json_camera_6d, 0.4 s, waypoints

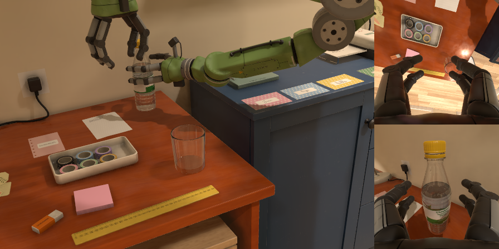R -132 -169 1288, -86 -8 51, 49 -41 77, 100, tips 18 -58 146, 18 58 146, -18 58 146, -18 -59 147. L -145 -149 938, 6 89 45, 78 -32 54, 56, tips 18 36 147, 18 -36 146, -18 -36 146, -18 36 147. Camera 546, -6 -89 -44
{"right": {"position": [-0.132, -0.169, 1.288], "rotation": [-0.150, -0.908, -0.391, 0.491, -0.412, 0.767], "gripper": 0.100, "thumb": [0.018, -0.058, 0.146], "index": [0.018, 0.058, 0.146], "middle": [-0.018, 0.058, 0.146], "ring": [-0.018, -0.059, 0.147]}, "left": {"position": [-0.145, -0.149, 0.938], "rotation": [-0.625, -0.317, 0.714, 0.779, -0.321, 0.539], "gripper": 0.056, "thumb": [0.018, 0.036, 0.147], "index": [0.018, -0.036, 0.146], "middle": [-0.018, -0.036, 0.146], "ring": [-0.018, 0.036, 0.147]}}

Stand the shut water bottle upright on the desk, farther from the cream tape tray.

{"right": {"position": [-0.112, -0.168, 1.275], "rotation": [-0.150, -0.908, -0.391, 0.491, -0.412, 0.767], "gripper": 0.100, "thumb": [0.018, -0.058, 0.146], "index": [0.018, 0.058, 0.146], "middle": [-0.018, 0.058, 0.146], "ring": [-0.018, -0.058, 0.147]}, "left": {"position": [-0.145, -0.148, 0.938], "rotation": [-0.625, -0.317, 0.714, 0.779, -0.321, 0.539], "gripper": 0.056, "thumb": [0.018, 0.036, 0.147], "index": [0.018, -0.037, 0.147], "middle": [-0.018, -0.036, 0.147], "ring": [-0.018, 0.035, 0.147]}}
